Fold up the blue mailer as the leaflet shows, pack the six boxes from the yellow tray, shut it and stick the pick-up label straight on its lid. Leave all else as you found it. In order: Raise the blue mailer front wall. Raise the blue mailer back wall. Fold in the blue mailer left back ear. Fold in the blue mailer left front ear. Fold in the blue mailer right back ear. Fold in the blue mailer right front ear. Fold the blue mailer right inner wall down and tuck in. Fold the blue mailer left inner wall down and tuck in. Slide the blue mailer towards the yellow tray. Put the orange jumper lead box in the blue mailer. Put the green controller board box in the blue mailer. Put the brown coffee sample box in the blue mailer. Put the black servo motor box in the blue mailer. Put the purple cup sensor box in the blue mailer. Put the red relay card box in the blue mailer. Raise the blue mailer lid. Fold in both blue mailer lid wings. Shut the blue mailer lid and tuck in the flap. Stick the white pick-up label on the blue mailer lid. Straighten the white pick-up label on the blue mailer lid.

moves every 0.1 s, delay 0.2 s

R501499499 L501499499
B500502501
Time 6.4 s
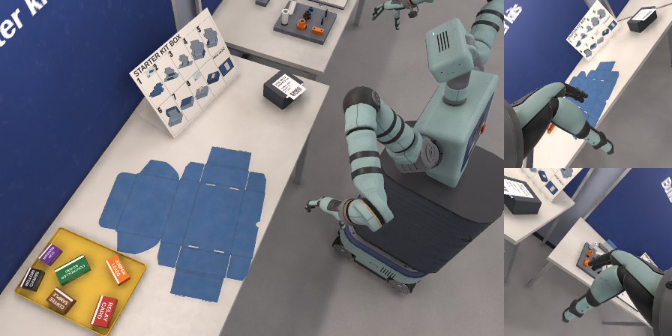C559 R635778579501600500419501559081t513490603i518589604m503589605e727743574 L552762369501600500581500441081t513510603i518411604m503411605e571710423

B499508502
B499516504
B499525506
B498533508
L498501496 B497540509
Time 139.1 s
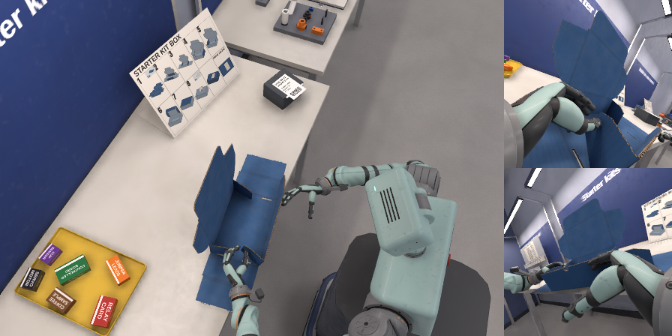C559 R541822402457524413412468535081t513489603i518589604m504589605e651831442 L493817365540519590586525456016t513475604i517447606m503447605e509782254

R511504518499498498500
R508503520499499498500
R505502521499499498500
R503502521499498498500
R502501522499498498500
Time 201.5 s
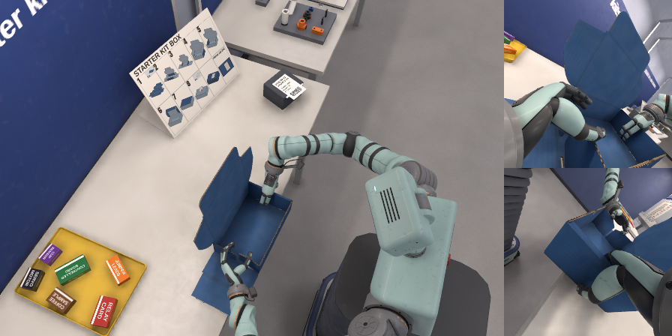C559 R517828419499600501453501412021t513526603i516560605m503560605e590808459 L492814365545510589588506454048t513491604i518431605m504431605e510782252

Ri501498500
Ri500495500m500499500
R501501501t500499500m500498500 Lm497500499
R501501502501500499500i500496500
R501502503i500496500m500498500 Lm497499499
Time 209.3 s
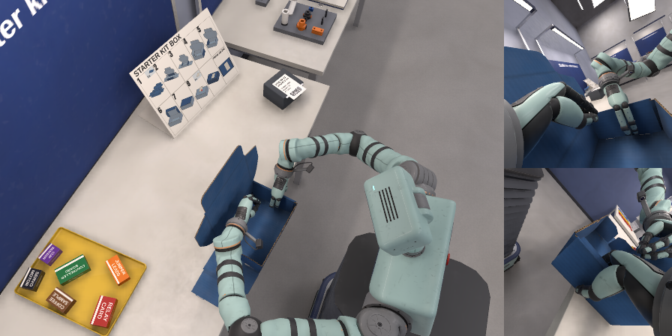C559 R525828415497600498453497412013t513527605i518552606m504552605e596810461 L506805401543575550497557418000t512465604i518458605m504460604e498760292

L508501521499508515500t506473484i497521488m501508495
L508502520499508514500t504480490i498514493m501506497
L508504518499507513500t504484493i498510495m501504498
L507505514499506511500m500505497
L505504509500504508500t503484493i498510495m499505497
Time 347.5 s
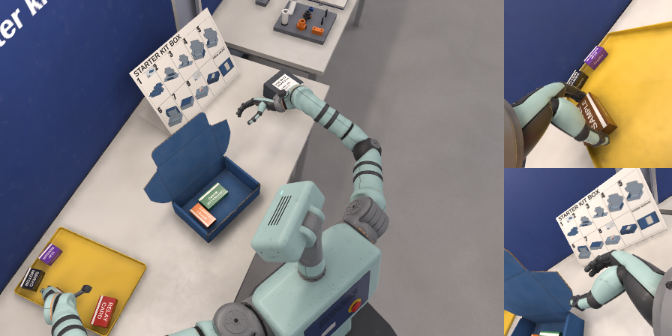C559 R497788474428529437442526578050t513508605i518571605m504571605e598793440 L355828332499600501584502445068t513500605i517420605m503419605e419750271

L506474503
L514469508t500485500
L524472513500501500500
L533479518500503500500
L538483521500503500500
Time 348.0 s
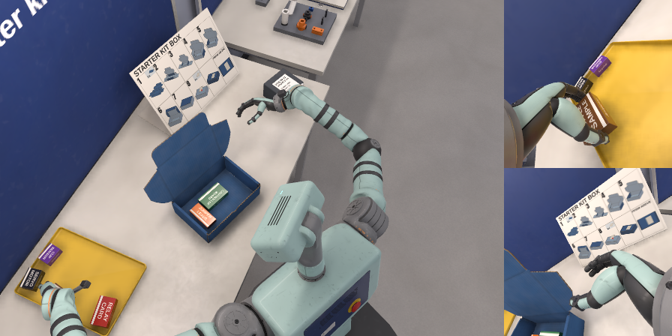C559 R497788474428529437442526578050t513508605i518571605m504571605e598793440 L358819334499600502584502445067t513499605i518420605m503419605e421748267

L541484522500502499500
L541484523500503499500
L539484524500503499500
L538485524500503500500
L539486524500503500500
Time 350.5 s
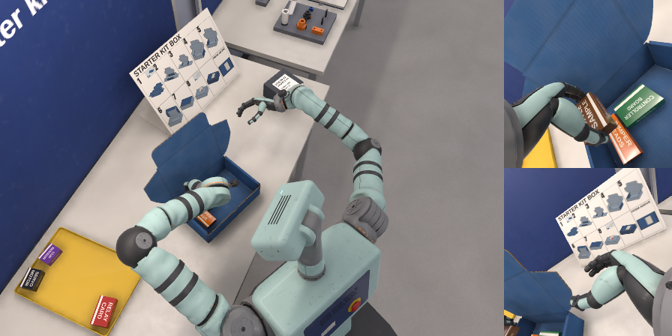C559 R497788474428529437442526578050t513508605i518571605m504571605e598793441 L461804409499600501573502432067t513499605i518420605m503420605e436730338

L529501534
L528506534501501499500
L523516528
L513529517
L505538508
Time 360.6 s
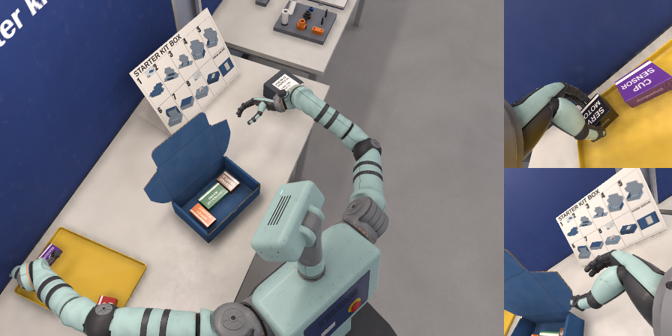C559 R497788474428529437442526578050t513508605i518571605m504571605e598793441 L329827349496600501596504474047t513490605i518430605m503430605e412763301

Lt500499500i500502500m500501500
Lt500493499i500506499m500502499
Lt501488498i500509499m500504498
Lt501486498i500509499m500505499
Lt501486498i500509499m500506499
L502496499
L502488499
L503479499e501489500
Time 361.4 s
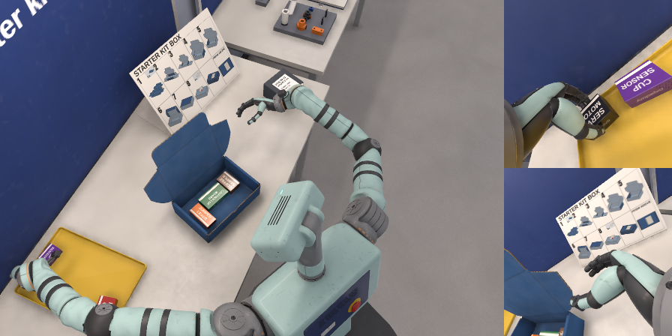C559 R497788474428529437442526578050t513508605i518571605m504571605e598793441 L329826349496600501596504474041t513487604i518433605m503433605e412763301

L510471502500501500500
L520469505500503500500
L532475508500504500500
L541485511500505500500
L544489512500506500500
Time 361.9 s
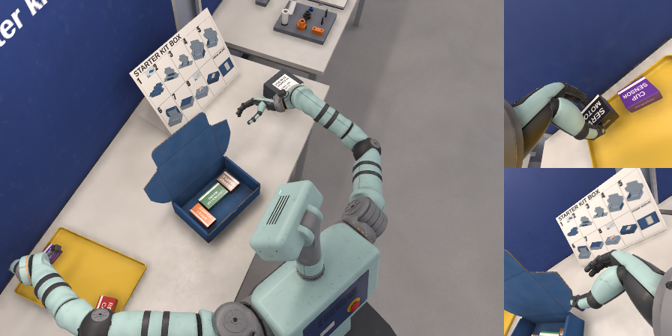C559 R497788474428529437442526577050t513508605i518571605m504571605e598793441 L335815350495600502596505471041t513487604i518434605m503433605e413754296

L543490512500506499500
L544489513500506499500e505489488
L545489514500506499500
L546488513500506499500
L546489513500506499500
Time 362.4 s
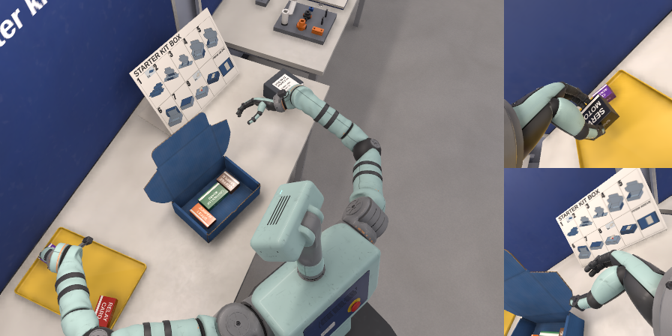C559 R497788474428529437442526577050t513508605i518571605m504571605e598793441 L356810356495600502592505462041t513487604i518434605m503434605e417746284

L545488513500505499500
L544489512500505499500
L544492512500506499500
L545496512500505499500e501494507
L546498513500504499500
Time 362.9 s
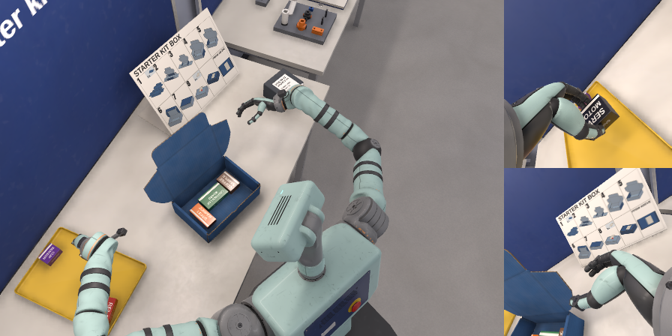C559 R497788474428529437442526577050t513508605i518571605m504571605e598793440 L383804364495600503587505451041t513487604i518434605m503434605e419743280

L546498513500504500500
L545497513500505500500
L545498512500505499500
L545499512500504499500
L545499513500504499500e501489527
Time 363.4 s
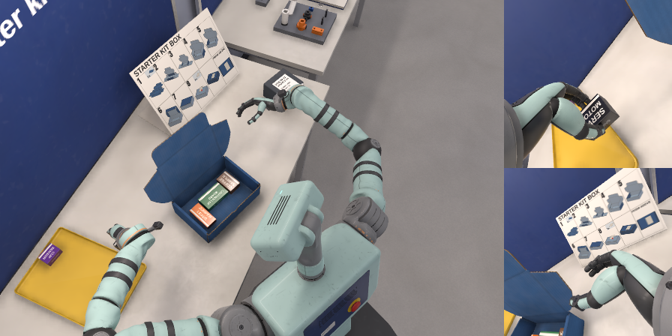C559 R497788474428529437442526578050t513508605i518571605m504571605e598793441 L407804371495600503583506444041t513487604i518434605m503434605e419740284

L544499513500504499500
L544498513500504500500
L543498515500504500500
L541499517500504499500
L540500521500503499500
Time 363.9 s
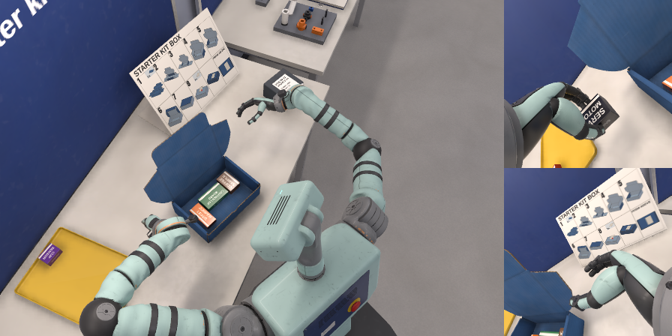C559 R497788474428529437442526578050t513508605i518571605m504571605e598794441 L432804378496600504578506438041t513487604i518434605m503434605e420734297

L540499524500502500500
L539498524500503500500e519489546
L538498524500503499500
L539499523501503499500
L538501523
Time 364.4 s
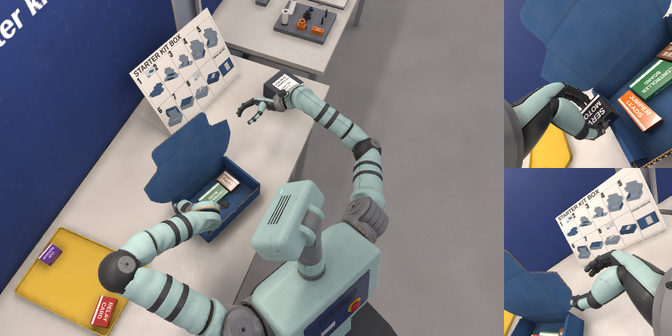C559 R497788474428529437442526577050t513508605i518571605m504571605e598793441 L454804391496600503575505434041t513487604i518434605m503434605e427728321

L537503524500502500500
L536508522500502500500
L527520516
L515531509
L505535503t500486498
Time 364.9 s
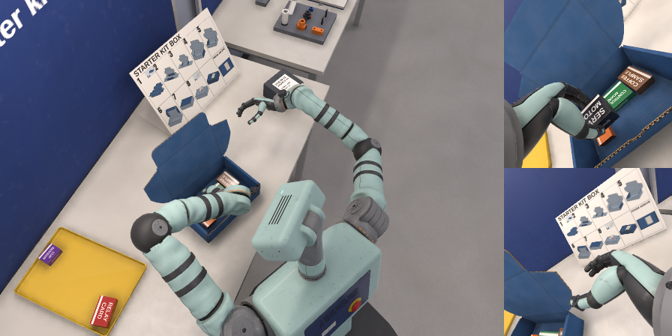C559 R497788474428529437442526577050t513508605i518571605m504571605e598793440 L475808404496600503573505431041t513487604i518434605m503434605e442727343

L500534499
L499525498
L500515498
L500507498
L500502498
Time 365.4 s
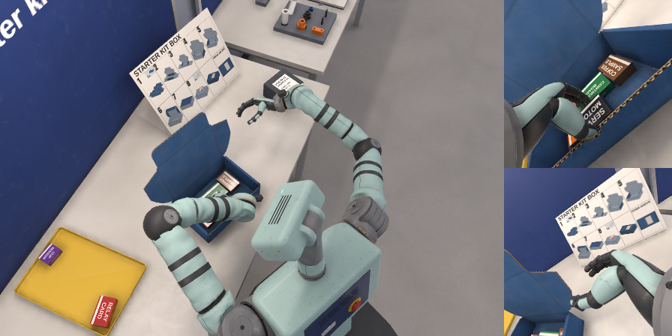C559 R497788474428529437442526578050t513508605i518571605m504571605e598793441 L477825406497600503573505431041t513487604i518434605m503434605e446738354

hold
L499499498
hold
hold
hold
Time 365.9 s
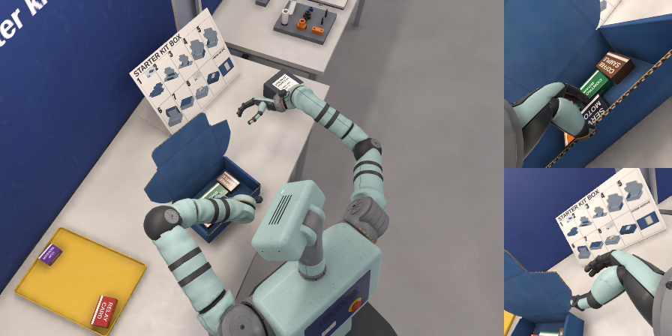C559 R497788474428529437442526578050t513508605i518571605m504571605e598793440 L477827406497600503573505431041t513487604i518434605m503434605e446740354

hold
L499499498
L498500498
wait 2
Lt500491499i499505500m500503500
Lt500499500i500501500m500501500
Lt500501500i500499500m500499500
Lt500502500i500499500m500498500
Lt500502500i500498500m500497500
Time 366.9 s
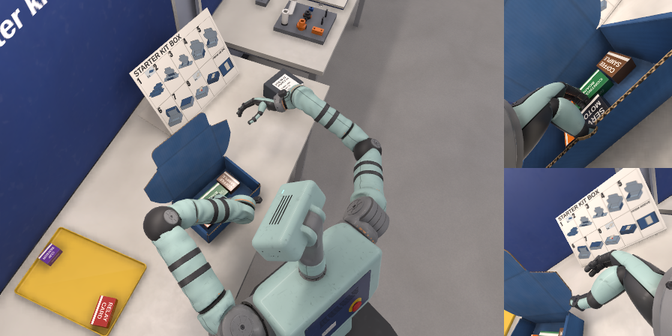C559 R497788474428529437442526578050t513508605i518571605m504571605e598793441 L477827406497600503572505431042t513488605i518433605m503433605e445740354

Lt500502500i500497500m500497500
Lt500502500m500496500
Li500499500
L500495498m500497500
L501485498t500501500
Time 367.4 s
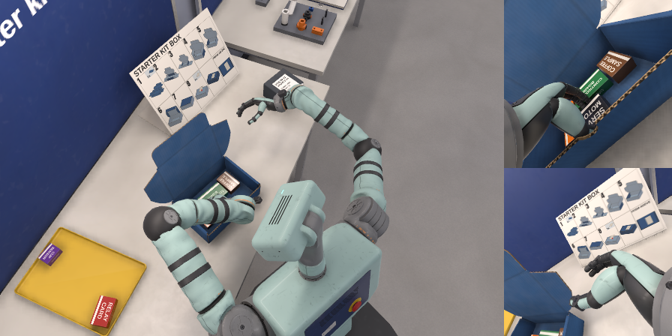C559 R497788474428529437442526577050t513508605i518571605m504571605e598793441 L476827405497600503573505431048t513491605i518430605m503431605e445740354

L501473498m500500501
L500464498m500501500
L496461496
L486464490
L475472483
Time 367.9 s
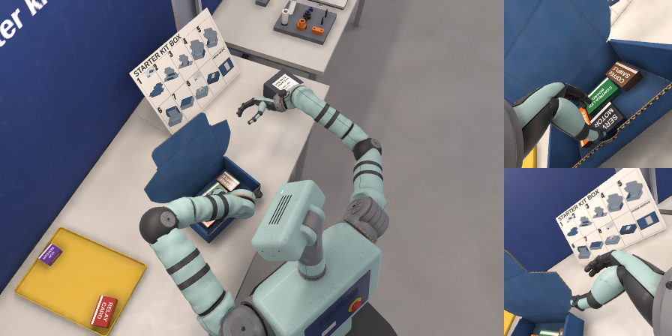C559 R497788474428529437442526577050t513508605i518571605m504571605e598793441 L476815405497600504572505431050t513492605i518430605m503429605e445733350

L465484477500499500500
L460493474500498500500
L460497472500498500500
L461498472500498500500t500499500
L461498472499497500500
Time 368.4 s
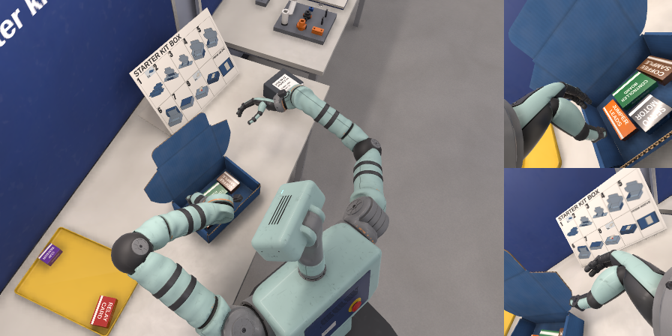C559 R497788474428529437442526577050t513508605i518571605m504571605e598793441 L459805395497600504573505432050t513492605i518430605m503430605e433727331

L460498473
L460499474500498501500
L458499478500497501500
L455499485
L452498491500498500500
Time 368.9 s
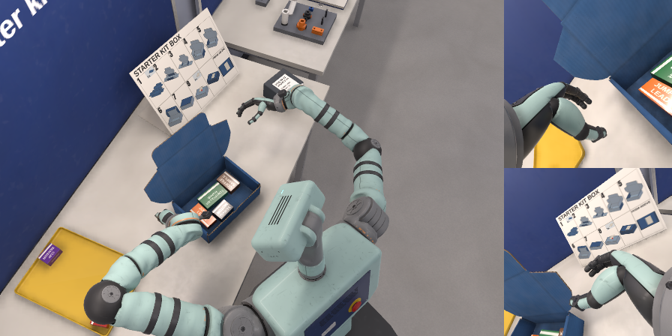C559 R497788474428529437442526578050t513508605i518571605m504571605e598793441 L439804382497600504576505435049t513491605i518430605m503430605e421732306

L452498493500497500500
L452498493500497501500
L452497492500497501500
L453496492
L454497493501498501500e500503496
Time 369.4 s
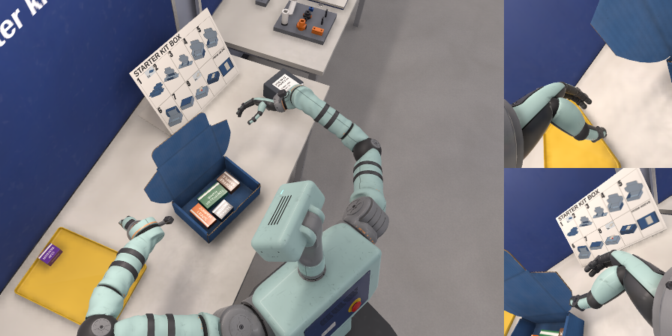C559 R497788474428529437442526578050t513508605i518571605m504571605e598793440 L410804376497600503579504439049t513491605i518430605m503430605e418739290

L454498493501497501500
L454498494500497501500
L454498495
L455500494500498500500
L455503493500497501500
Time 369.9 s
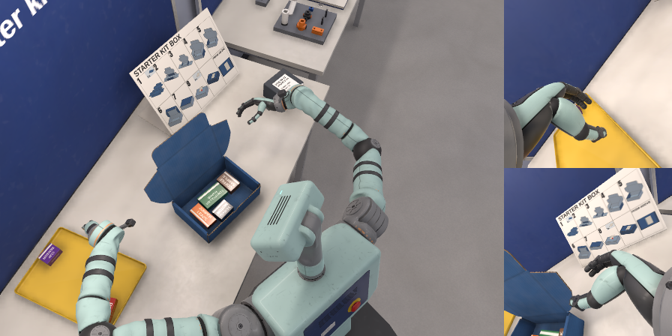C559 R497788474428529437442526578050t513508605i518571605m504571605e598793441 L383804373497600503582504442049t513491605i518430605m503430605e418741286

L454508493
L454512493501498501500
L455515492
L458516493500499501500
L462515494500498501500
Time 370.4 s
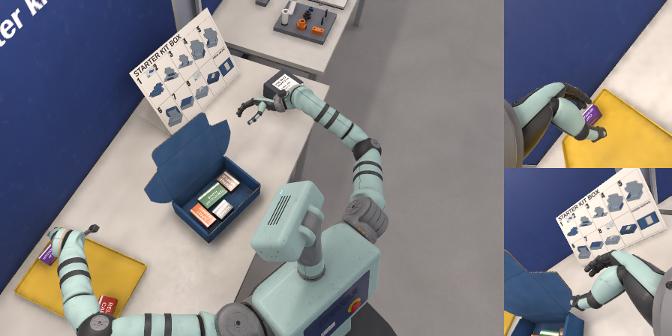C559 R497788474428529437443526578050t513508605i518571605m504571605e598793441 L357809370497600503584504445049t513491605i518430605m503430605e415747292

L469512496
L478508498
L487505499
hold
L501499500
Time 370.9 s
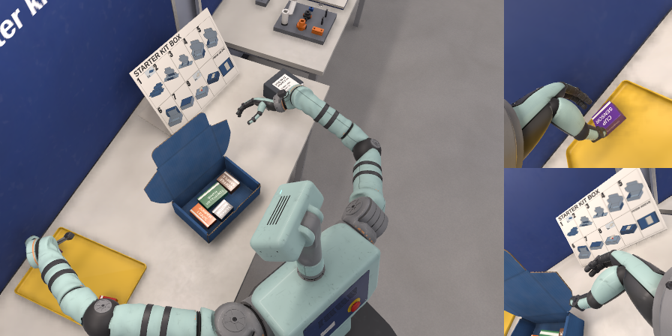C559 R497788474428529437442526578050t513508605i518571605m504571605e598793441 L339816367496600503585504447049t513491605i518430605m503430605e413757303

hold
hold
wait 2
L503498500
hold
L502498500
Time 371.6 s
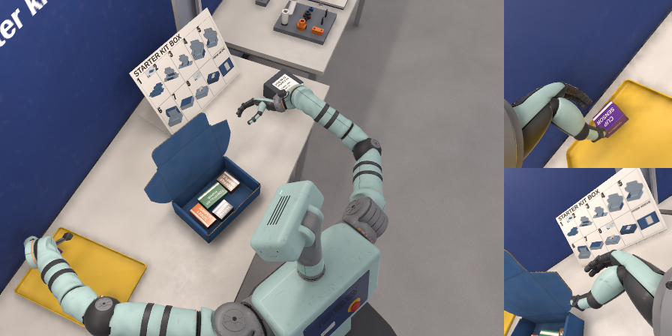C559 R497788474428529437442526578050t513508605i518571605m504571605e598793441 L338816367496600503585505447049t513491605i518430605m503430605e413759304

hold
hold
L501501499t499501500i500499500m500499500
L500506499t499502500i500498500m500498500
L500510499
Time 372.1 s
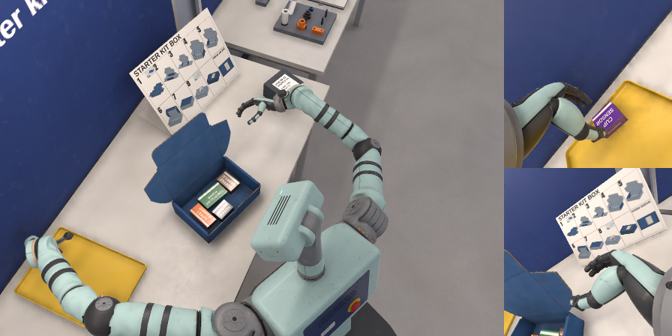C559 R497788474428529437442526578050t513508605i518571605m504571605e598793441 L338816368496600503585505447049t513491605i518430605m503430605e413758304

L500513499e500508509
L500515498t500501500
L500514498
L500510499
L501505500
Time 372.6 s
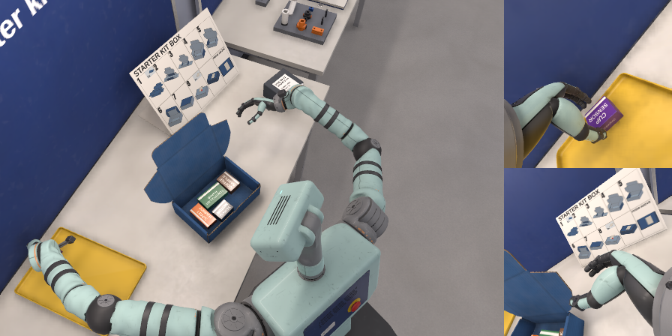C559 R497788474428529437442526578050t513508605i518571605m504571605e598793441 L337824367496600503585505447052t513493605i518428605m503428605e413762306

L502502499
L502499499
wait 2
Lt500498500i500503500m500503500
Lt500496500i500505500m500505500
Li500505500
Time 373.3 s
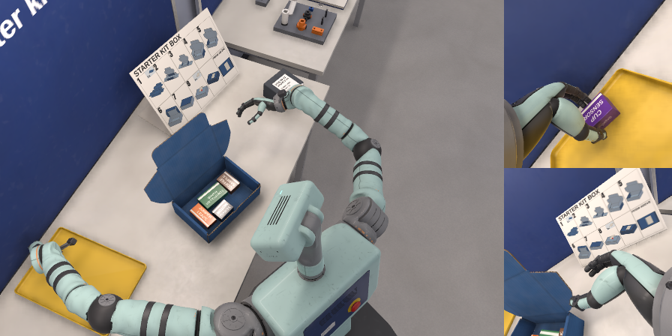C559 R497788474428529437442526578050t513508605i518571605m504571605e598793441 L337827367496600503585505447053t513493605i518428605m503428605e413764307

Lt500496500i500505500m500505500
Lt500496500i500505500m500505500
Lt500496500i500505500m500505500
Lt500496500i500505500m500505500
Lt500499500i500501500m501500500
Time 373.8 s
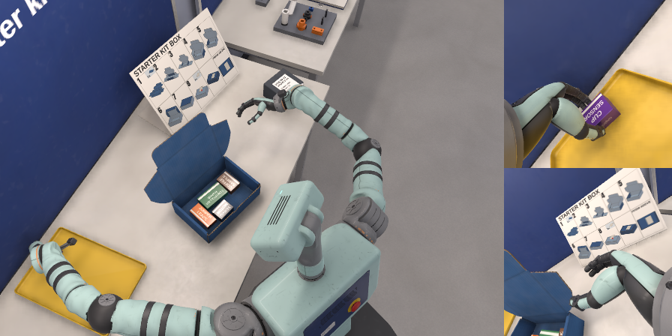C559 R497788474428529437442526578050t513508605i518571605m504571605e598793441 L337827367496600503585505447041t513488605i518435605m503435605e413764307

Lt500494499i500503499m500501499
Lt501488498i500506499m500502499
Lt501485498i500508499m500504499
Lt501487498
Lt501486498i499510498m500506499
hold
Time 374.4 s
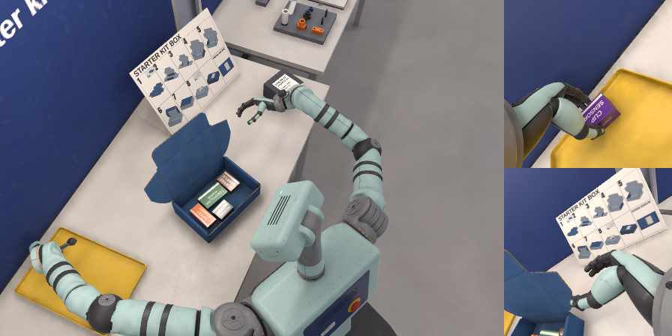C559 R497788474428529437442526578050t513508605i518571605m504571605e598793441 L337827367496600503585505447038t513487604i518437605m504436605e413764307

hold
hold
hold
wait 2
L502488499
L503478499
